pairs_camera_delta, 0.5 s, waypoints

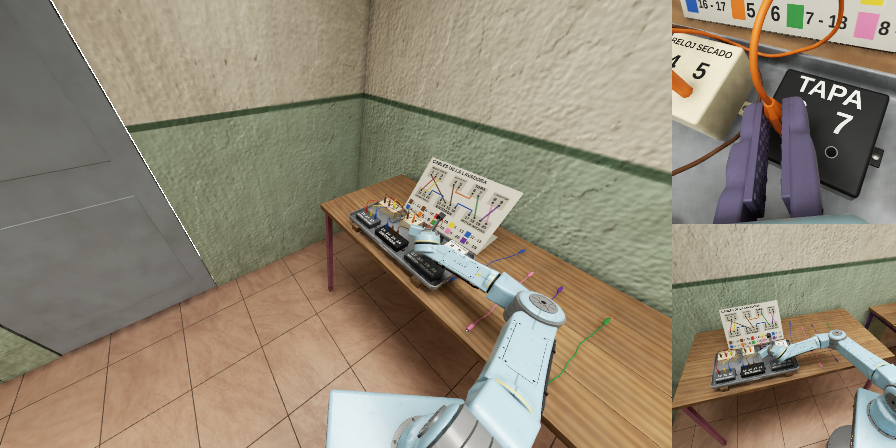R 402 26 962, 41 -26 87, 90 29 -34, 9. Base. Camera 741, 0 -76 -65

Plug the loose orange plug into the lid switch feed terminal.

position x=-1 y=+10 z=+8 grip=-9 | base forward=+0 left=+0 turn_left=+0.0
